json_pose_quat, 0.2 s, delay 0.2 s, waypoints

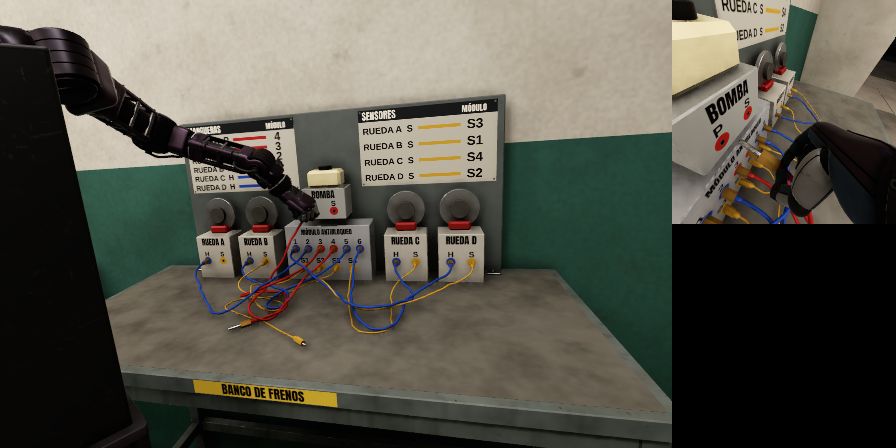R 107 -658 205, 36 -31 -88, -85 -50 -17, 0, tips 14 30 90, 16 45 91, 5 38 53, -8 35 47, -18 34 43. Base. Camera -701 -34 423, 72 -66 -22, -68 -73 -7
{"arm": {"position": [0.107, -0.658, 0.205], "rotation": [0.043, 0.831, -0.499, 0.242], "gripper": 0.000, "thumb": [0.014, 0.030, 0.090], "index": [0.016, 0.045, 0.091], "middle": [0.005, 0.038, 0.053], "ring": [-0.008, 0.035, 0.047], "little": [-0.018, 0.034, 0.043]}, "base": [0.000, 0.000, 0.000]}

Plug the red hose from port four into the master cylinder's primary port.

{"arm": {"position": [0.105, -0.657, 0.204], "rotation": [0.040, 0.832, -0.498, 0.240], "thumb": [0.016, 0.043, 0.082], "index": [0.019, 0.032, 0.083]}}
